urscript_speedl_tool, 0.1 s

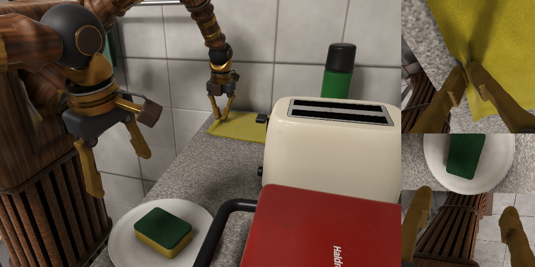R -139 255 394, 6 99 16, -60 16 -79, 85. L 52 402 923, 0 100 0, 92 0 -40, 2. Camera 430, -2 45 89, 100 5 0

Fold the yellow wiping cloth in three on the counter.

speedl(in_tool([0.000, 0.000, 0.000, 0.00, 0.00, 0.00]), a=5) # right
rq_move(39) # right
speedl(in_tool([0.004, 0.168, -0.028, 0.00, 0.00, 0.00]), a=5) # left
rq_move(255) # left
